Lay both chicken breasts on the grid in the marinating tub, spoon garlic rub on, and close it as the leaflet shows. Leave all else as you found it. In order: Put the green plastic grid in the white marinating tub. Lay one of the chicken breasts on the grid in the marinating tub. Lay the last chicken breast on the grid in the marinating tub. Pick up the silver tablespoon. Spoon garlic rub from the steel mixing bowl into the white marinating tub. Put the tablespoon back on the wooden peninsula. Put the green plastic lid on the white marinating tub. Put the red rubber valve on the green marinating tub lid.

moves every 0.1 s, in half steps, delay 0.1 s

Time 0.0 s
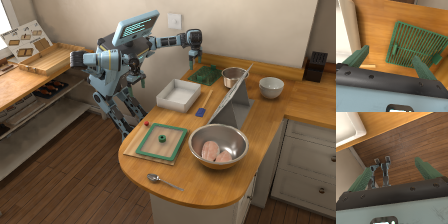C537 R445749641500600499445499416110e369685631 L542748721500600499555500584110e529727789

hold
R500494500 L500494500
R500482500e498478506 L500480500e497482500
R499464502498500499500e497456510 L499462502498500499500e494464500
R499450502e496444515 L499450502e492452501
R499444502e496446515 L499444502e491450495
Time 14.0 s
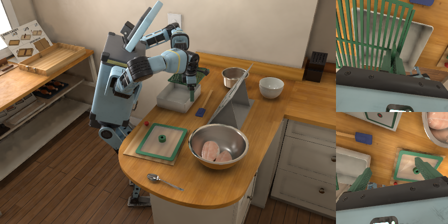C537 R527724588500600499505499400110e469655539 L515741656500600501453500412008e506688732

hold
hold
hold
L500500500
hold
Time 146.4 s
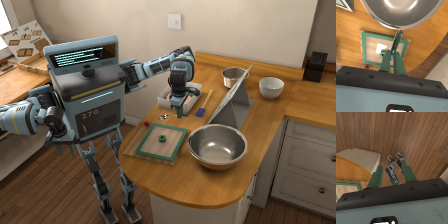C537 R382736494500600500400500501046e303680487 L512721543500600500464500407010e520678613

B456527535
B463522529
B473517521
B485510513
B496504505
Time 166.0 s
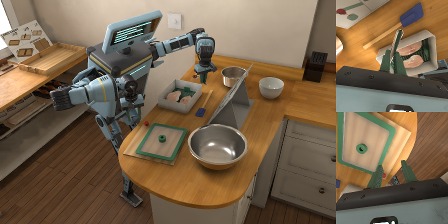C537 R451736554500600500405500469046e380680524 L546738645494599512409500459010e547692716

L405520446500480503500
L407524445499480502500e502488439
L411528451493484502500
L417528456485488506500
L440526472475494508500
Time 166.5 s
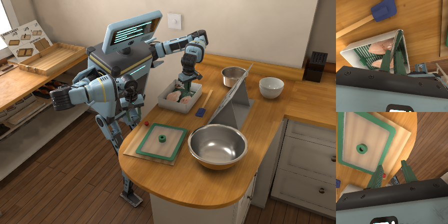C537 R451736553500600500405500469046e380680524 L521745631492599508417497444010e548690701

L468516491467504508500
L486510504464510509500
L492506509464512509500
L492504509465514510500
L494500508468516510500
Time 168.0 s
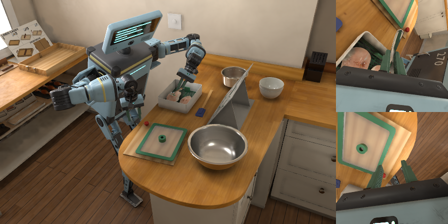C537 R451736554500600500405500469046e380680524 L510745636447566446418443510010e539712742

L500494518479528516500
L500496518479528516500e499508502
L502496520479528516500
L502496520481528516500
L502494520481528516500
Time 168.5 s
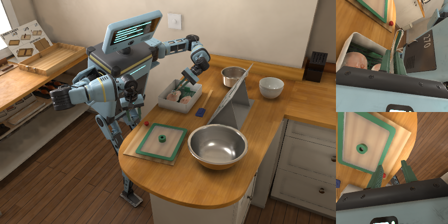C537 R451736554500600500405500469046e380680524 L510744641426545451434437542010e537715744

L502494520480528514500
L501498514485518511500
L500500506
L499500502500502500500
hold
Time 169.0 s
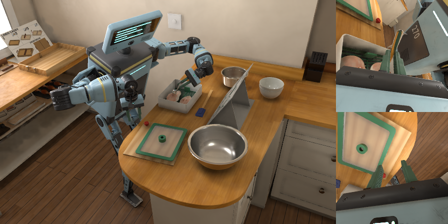C537 R451736554500600500405500469046e380680524 L511743645415532459448438559010e539718742

hold
L501482496508488494500
L502464491516478490500
L505458491519474487500
L511458493519474484500
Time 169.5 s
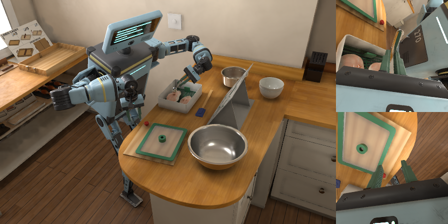C537 R451736554500600500405500469046e380680524 L511738644421540454439436548010e538716744

L527454502518476481500
L545452512515478482500
L566452524511486481500
L581454534507492480500
L587458537507496480500
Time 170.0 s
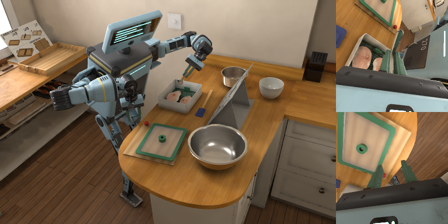C537 R451736554500600500405500469046e380680524 L523725647440560447421444527010e535709748

L588464538507496480500
L591470541507496480500e501482498
L593476542507496480500
L596486542507496480500
L597494543508496481500
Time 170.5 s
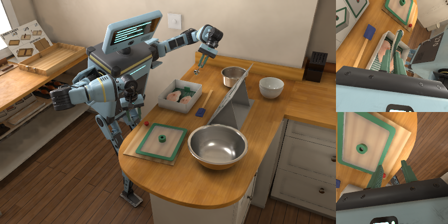C537 R451736554500600500405500469046e380680524 L547716658455573448411459520010e535705748

L599500544508496481500
L597504543510496479500
L597508543510496479500
L597510543507496480500
L599512541507496480500
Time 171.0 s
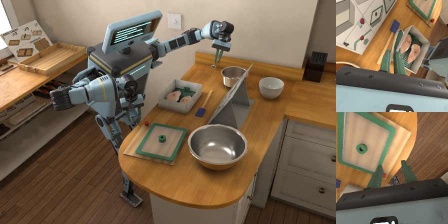C537 R451736554500600500405500469046e380680524 L574717670471583452404474513010e538704744

L600516543510496479500e511486475
L599520544510496479500
L597520543510496479500
L597526543511496481500
L590522539508496481500
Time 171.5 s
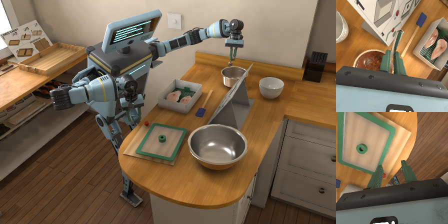C537 R451736554500600500405500469046e380679524 L601721682489590458401491507010e542701736

L555516525506498487500
L519506508
L503502500
hold
hold
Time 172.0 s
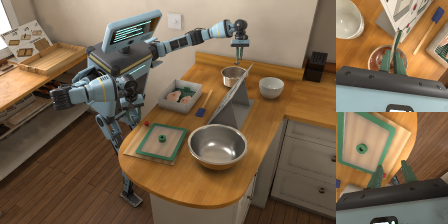C537 R451736554500600500405500469046e380679524 L611723686497592461400499505010e544699730

hold
L498530475486494501500
L496562452472490500500
L496580455466490500500
L496580468466494500500
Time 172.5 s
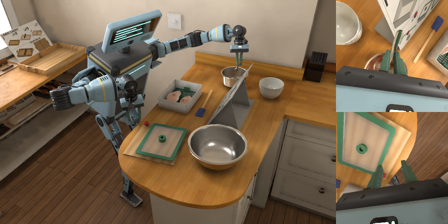C537 R451736553500600500405500469046e380679524 L610732680499586449400499501010e543704734

L496574486470496501500
L499564502476498501500
L496550515490500499500
L492538522506500500500
L488528521521498500500
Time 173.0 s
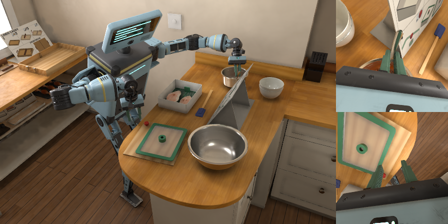C537 R451736554500600500405500469046e380679524 L609749679500575434400499499010e538714743

L488526521533498502500
L487526528537494503500
L487528534537492503500
L484520534536492501500
L482516527538494501500
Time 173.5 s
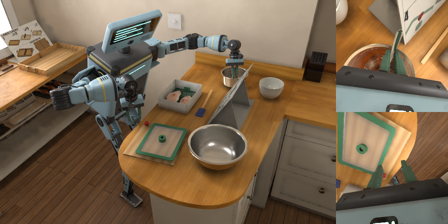C537 R451736553500600500405500469046e380679524 L606756686501591459400499493010e538712744

L487504512537498503500e514486480
L494490495537500503500
L498484487537500503500
L497478482537502503500
L492464478534510503500
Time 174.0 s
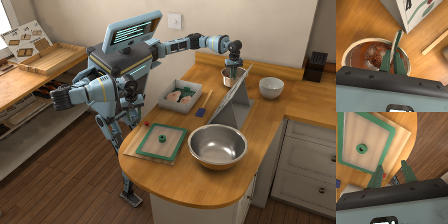C537 R451736554500600500405500469046e380680524 L603755687500600494400499491010e541709738

L486446473527514502500
L471440460520506501500
L456444447512496502500
L442458438504482501500
L436472433502468501500e503476481
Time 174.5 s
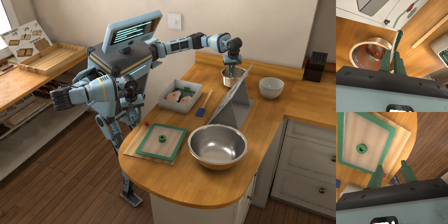C537 R451736554500600500405500469046e380680524 L595742676498599513400499494010e546704726

L433480430500464500500e504464477
L433484430500464500500e504470474
L433492430500462500500e505484473
L432496429499462502500e507492467
L432502432499464502500e507496467
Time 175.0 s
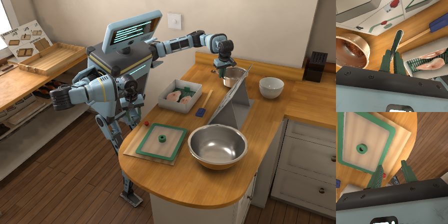C537 R451736554500600500405500469046e380679524 L577738657494599513408500460010e547697719

L433502430500464500500
L433512430500462500500
L433514430500462500500
L436522433500464500500
L438530434497464500500
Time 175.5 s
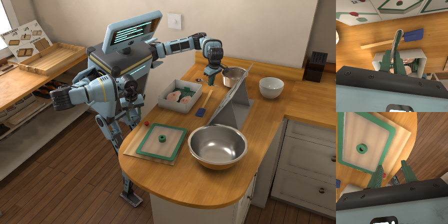C537 R451736554500600500405500469046e380680524 L558740638490599510428500431010e549697709

L441532442487470500500
L447530455476480498500e501512511
L464522475469492497500e499520538
L481514494466504497500e497528560
L490508505464510496500
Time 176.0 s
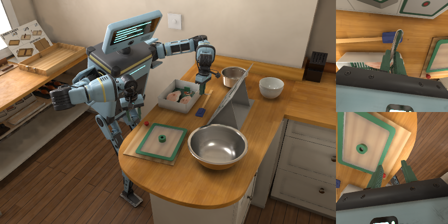C537 R451736553500600500405500469046e380680524 L545747626491599490441486420010e549701707

L492506506466512497500
L490500505467516498500
L489498507467518498500
L491496508467518501500
L491496508467520501500
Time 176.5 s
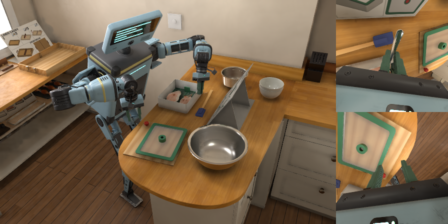C537 R451736553500600500405500469046e380680524 L542748628490591460431465437010e546707725

L489494509469520503500
L489492509469520503500
L488494508469520503500
L489494509469520503500
L490494512471522504500
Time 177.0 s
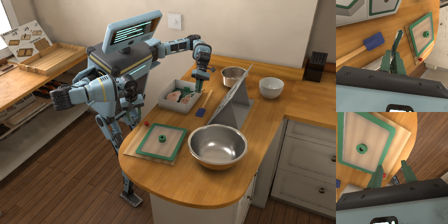C537 R451736554500600500405500469046e380680524 L539746630478575438422448465010e541712739

L491494514472524505500
L496494515474526506500
L497494516474526506500
L496494517475526508500
L496496517475528508500
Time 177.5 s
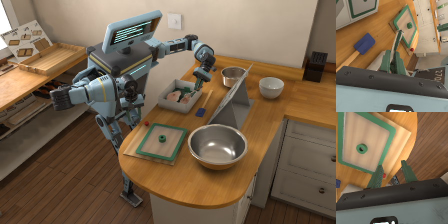C537 R451736554500600500405500469046e380680524 L538745635459556428421439498010e536715747

L496496517476528506500
L496496517476528506500
L497494519477528509500
L497496519478526508500
L498496512486516504500
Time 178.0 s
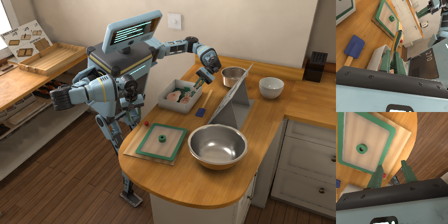C537 R451736554500600500405500469046e380680524 L537743640437536431429437531010e536719746

hold
hold
L500502500500500500500
hold
hold
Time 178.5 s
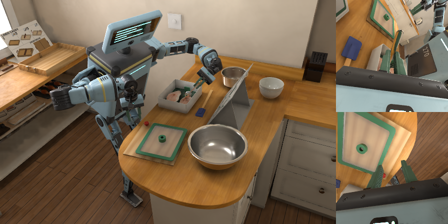C537 R451736554500600500405500469046e380680524 L537743641434533433431438537010e536720745

L500496500503498500500
L501484496510490498500
L504468493518480494500
L506460492522474492500
L511456496522476492500
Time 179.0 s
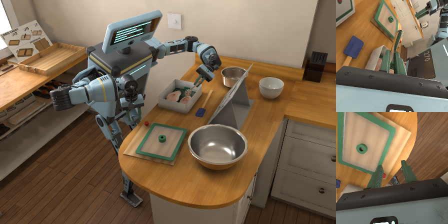C537 R451736554500600500405500469046e380680524 L538738640442541430426437524010e536718747

L525450511522482487500
L540444524521490484500
L554444538518502481500
L561448549514512478500e513476482
L568456555512518476500e513476482
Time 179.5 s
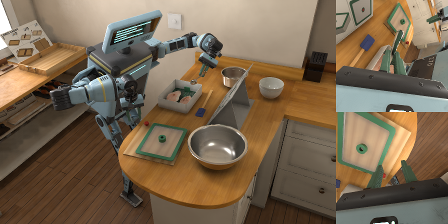C537 R451736554500600500405500469046e380680524 L548724646456561434416446506010e536711747

L573462559512518476500
L576474562513518475500
L578482563511520475500
L579496564511520475500
L581504566511518475500
